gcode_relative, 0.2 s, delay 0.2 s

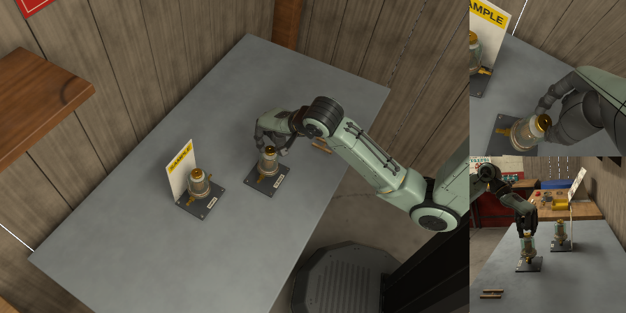R 483 -107 144, 0 0 -100, 80 -60 0, 2, tips 3 41 149, 36 69 151, 8 54 83, -13 50 75. Camera 414 503 974, 16 -55 -82, -96 -27 0

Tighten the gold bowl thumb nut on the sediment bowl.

G91 G1 X0.0 Y0.0 Z0.0 A0.0 B0.0 C0.0 S0.0
M100 (thumb) 4.3 -0.8 -1.2
M100 (index) -3.9 1.8 -0.7
